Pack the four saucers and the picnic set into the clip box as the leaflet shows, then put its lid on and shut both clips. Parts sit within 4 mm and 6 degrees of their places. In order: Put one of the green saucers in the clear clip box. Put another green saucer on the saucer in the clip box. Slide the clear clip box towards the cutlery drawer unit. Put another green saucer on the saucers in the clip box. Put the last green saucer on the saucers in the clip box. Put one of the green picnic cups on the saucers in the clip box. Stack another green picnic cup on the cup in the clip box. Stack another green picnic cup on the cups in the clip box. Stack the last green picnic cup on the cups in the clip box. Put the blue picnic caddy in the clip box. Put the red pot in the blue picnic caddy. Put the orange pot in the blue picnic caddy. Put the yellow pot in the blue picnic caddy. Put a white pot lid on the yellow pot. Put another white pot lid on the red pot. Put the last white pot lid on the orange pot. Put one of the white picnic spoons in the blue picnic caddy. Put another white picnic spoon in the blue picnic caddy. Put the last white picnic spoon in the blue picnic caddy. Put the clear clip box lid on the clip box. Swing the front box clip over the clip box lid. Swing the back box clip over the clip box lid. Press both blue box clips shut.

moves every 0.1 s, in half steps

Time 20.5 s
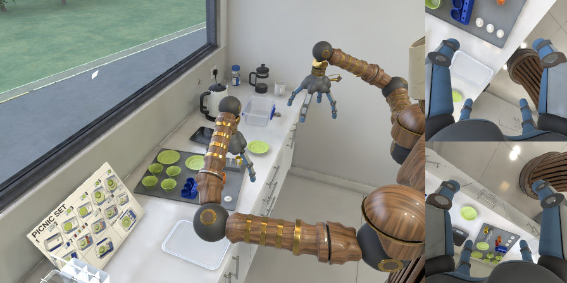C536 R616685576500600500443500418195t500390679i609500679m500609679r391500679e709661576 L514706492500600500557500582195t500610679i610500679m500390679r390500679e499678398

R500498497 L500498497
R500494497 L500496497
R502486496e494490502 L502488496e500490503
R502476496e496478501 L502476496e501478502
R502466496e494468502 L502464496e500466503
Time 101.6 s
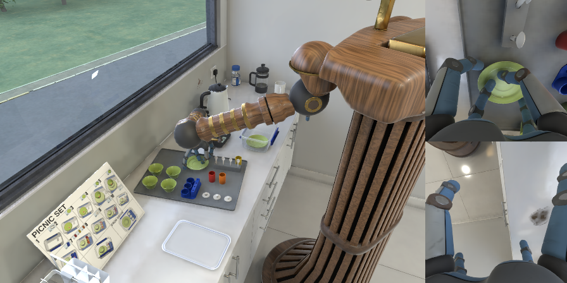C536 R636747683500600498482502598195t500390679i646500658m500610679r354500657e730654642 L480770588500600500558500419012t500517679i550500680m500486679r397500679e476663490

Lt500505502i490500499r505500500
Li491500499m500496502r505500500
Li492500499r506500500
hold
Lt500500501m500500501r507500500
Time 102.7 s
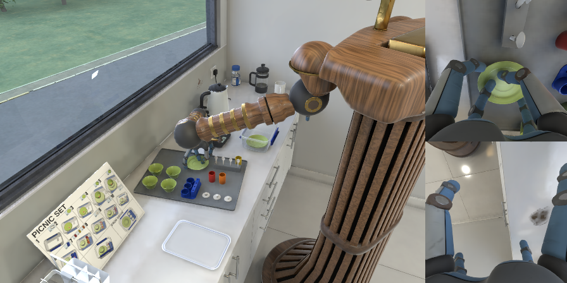C536 R636747683500600498482502598195t500390679i646500658m500610679r354500657e730654642 L480770588500600500558500419013t500517678i544500680m500485678r403500678e476663490

L503460500t500501501i493500498m500499501r509500501
L510432502i489499497r511500501
L518414505t500499501i486498496r514499502e486460505
L530406513500502500500m500501501r516499502e485452516
L543410521t500499500e488458526
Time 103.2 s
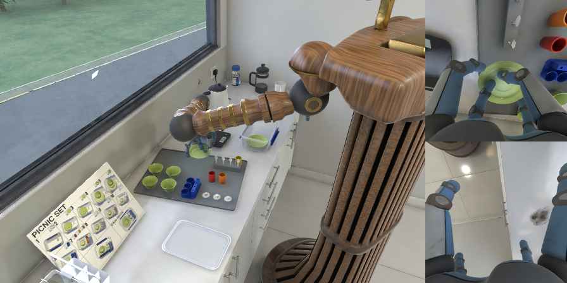C536 R636747682500600498482502598195t500390679i646500658m500610679r354500657e730654642 L485750590499600501558501418012t500517679i544499680m500485679r403500678e473654489

L563430532499504498500e497474542
L580454542499506498500e505488557
L589472544499506498500e511496570
L593484546e515504572
L593492546500504500500e521510575
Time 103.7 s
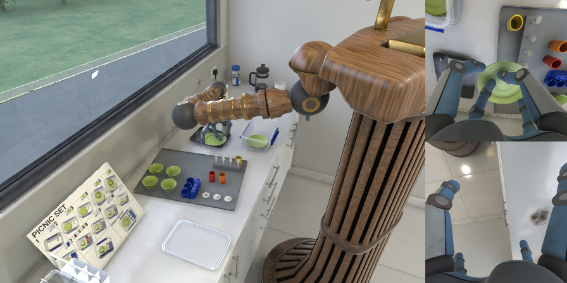C536 R636747683500600498482502598195t500390679i646500658m500610679r354500657e730654642 L508740602500600500555500416010t500516679i545499680m500487679r404499678e474650503

L596498546502506499500e525512577
L596500546502506499500e529512578
L596498546500506500500e534512582
L596496546500506500500e539512580
L596498546502506499500e542510581
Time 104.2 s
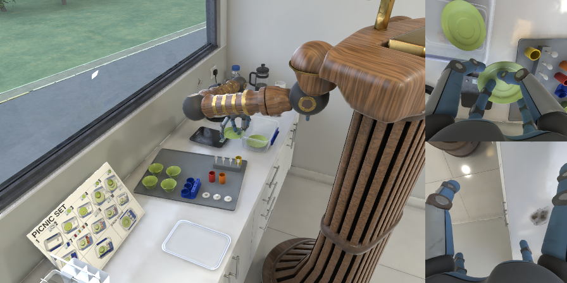C536 R636747683500600498482502598195t500390679i646500658m500610679r354500657e730654642 L534740616500600500550500413010t500516679i545499680m500487679r404499678e482653524

L593500546502506499500e545510578
L593498546502506499500e549510577
L592500544502506499500e553508576
L591504543e558508575
L583506539503504500500
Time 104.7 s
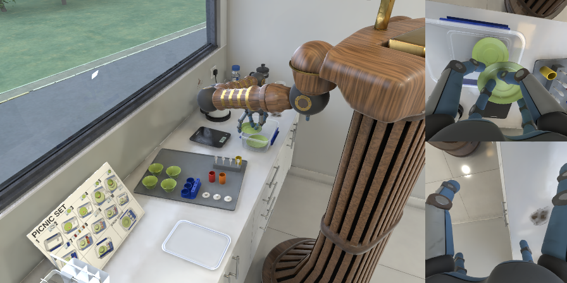C536 R636747683500600498482502598195t500390679i646500658m500610679r354500657e730654642 L559741629500600500546499411010t500516679i545499680m500487679r404499678e496655544

L572506533503504500500
L550506523502504499500
L529504512
L511500504
L504498499
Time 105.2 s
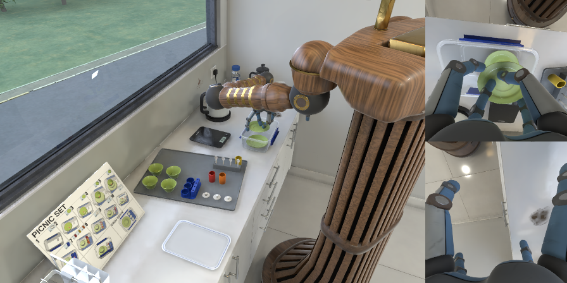C536 R636747683500600498482502598195t500390679i646500658m500610679r354500657e730654642 L569743634500600500544500410010t500516679i545499680m500487679r404499678e504657553

hold
hold
hold
L500518497501500502500e507504505
L499540496501502502500e511514504
L500562497e516528500
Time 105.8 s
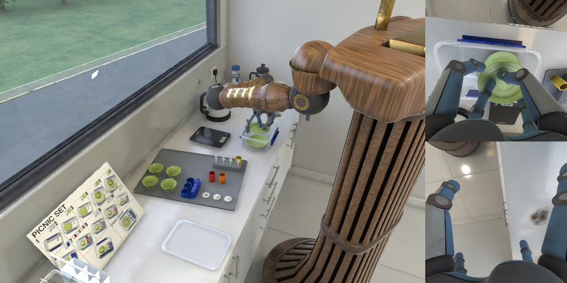C536 R636747683500600498482502598195t500390679i646500658m500610679r354500657e730654642 L570746634500600501544500410010t500516679i545499680m500487679r404499678e505658553

L500574497e520538498
L500570497503500500500e518534500
L499556496
L499536496
L500522497
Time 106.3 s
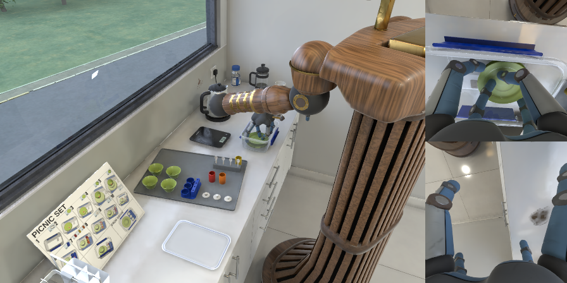C536 R636747683500600498482502598195t500390679i646500658m500610679r354500657e730654642 L569764634500600501543501410010t500516679i545499680m500487679r404499678e509666552

L500510497
L500502497
hold
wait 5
L497502497
L497504497
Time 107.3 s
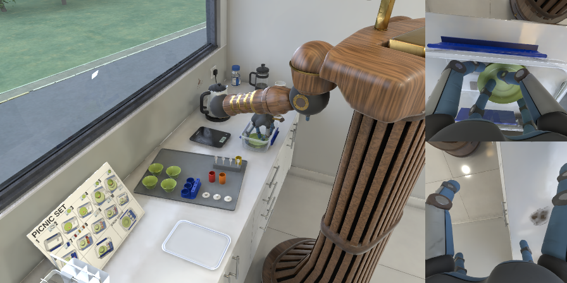C536 R636747683500600498482502598195t500390679i646500658m500610679r354500657e730654642 L569766634500600502543501410010t500516679i545499680m500487679r404499678e509667552

L499504496
hold
hold
hold
Lt500502500i509500500m500498499r496500500
Lt500504500m500495500r497500501
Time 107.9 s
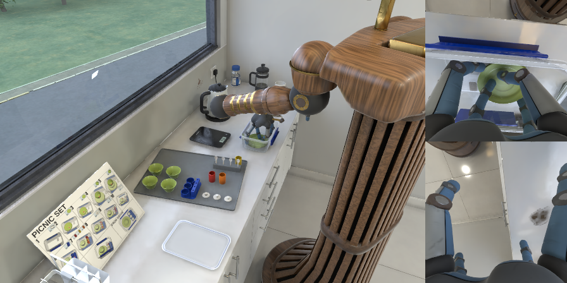C536 R636747683500600498482502598195t500390679i646500658m500610679r354500657e730654642 L569766634500600502543501410010t500516679i545499680m500487679r404499678e509668552

Li509500500m500494501
Lt500501500m500498500r496500500
Lt500499500i500500499m500502500
Lt500498500i498501499r498500500
hold
hold
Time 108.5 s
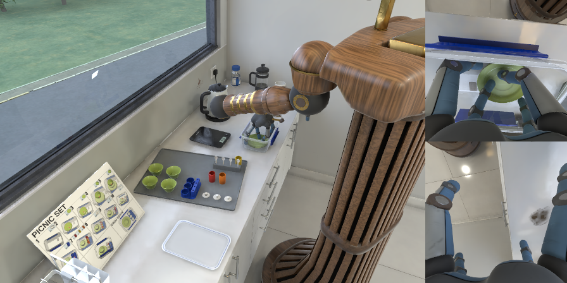C536 R636747683500600498482502598195t500390679i646500658m500610679r354500657e730654642 L569767634500600501543501410013t500517679i552500680m500485679r398499679e509668552

Li498501500m500501500
hold
Li499500500
Li501500500
L500496497r500501500
L499480498
L500462500i501500499
L501448502e495474512
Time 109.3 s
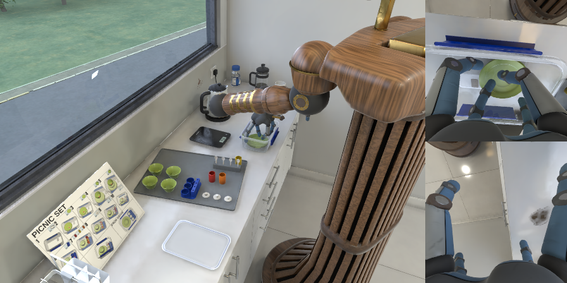C536 R636747683500600498482502598195t500390679i646500658m500610679r354500657e730654642 L569761634500600502543501410013t500517679i552500679m500485679r398500679e508666552

L503438503e495468515
L501420502e491462514
L493412495e484458506
L462428481499496498500e467466484
L429454464497494500500e450480456
